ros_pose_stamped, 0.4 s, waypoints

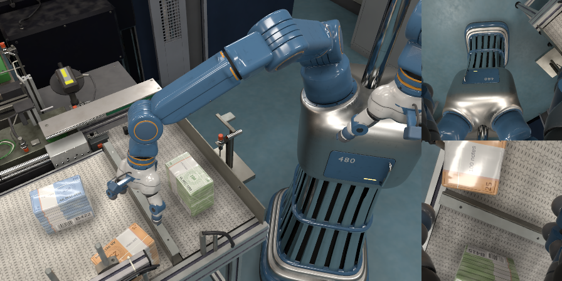R 527 -551 1033, 29 -14 -95, -41 -91 1, 102, tips 0 -63 116, 16 62 117, -15 62 118. L 479 -70 1297, 0 0 -100, 0 -100 0, 115, tips 0 72 116, 15 -71 117, -15 -71 117. Camera 979 -264 1776, -67 -16 -73, -21 98 -2
right_pose: {position: {x: 0.5266, y: -0.5510, z: 1.0329}, orientation: {x: 0.964, y: -0.209, z: 0.158, w: 0.037}}
right_gripper: {position: 0.1017}
right_thumb: {thumb_x: 0.0000, thumb_y: -0.0627, thumb_z: 0.1159}
right_index: {index_x: 0.0155, index_y: 0.0616, index_z: 0.1174}
right_middle: {middle_x: -0.0152, middle_y: 0.0618, middle_z: 0.1177}
left_pose: {position: {x: 0.4791, y: -0.0695, z: 1.2972}, orientation: {x: 1.000, y: 0.000, z: 0.000, w: 0.000}}
left_gripper: {position: 0.1146}
left_thumb: {thumb_x: 0.0000, thumb_y: 0.0720, thumb_z: 0.1156}
left_index: {index_x: 0.0152, index_y: -0.0706, index_z: 0.1173}
left_middle: {middle_x: -0.0152, middle_y: -0.0706, middle_z: 0.1173}

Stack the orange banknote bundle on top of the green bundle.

right_pose: {position: {x: 0.6035, y: -0.5824, z: 1.0186}, orientation: {x: 0.911, y: -0.367, z: 0.182, w: 0.047}}
right_thumb: {thumb_x: 0.0000, thumb_y: -0.0622, thumb_z: 0.1159}
right_index: {index_x: 0.0155, index_y: 0.0618, index_z: 0.1175}
right_middle: {middle_x: -0.0152, middle_y: 0.0621, middle_z: 0.1178}
left_pose: {position: {x: 0.4791, y: -0.0694, z: 1.2971}, orientation: {x: 1.000, y: 0.000, z: 0.000, w: 0.000}}
